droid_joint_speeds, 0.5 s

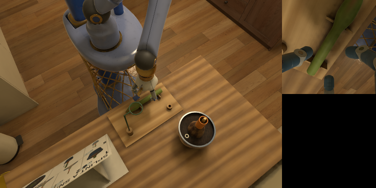R joints -58 47 -67 134 65 48 126, 385 10 85, -1 0 -100, -100 4 1, 58, tips 0 -37 147, 32 19 146, -32 19 146. Torso joints 583. Base. Camera 700 -198 843, -38 21 -90, 58 82 -5

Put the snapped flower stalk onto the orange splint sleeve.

[0.04, 0.02, 0.04, 0.00, 0.04, -0.02, -0.03, 0.59, 0.000, 0.000, 0.000, 0.000, 0.000, 0.000, 0.000, 0.000, 0.000, 0.000, 0.000, 0.000, 0.000]
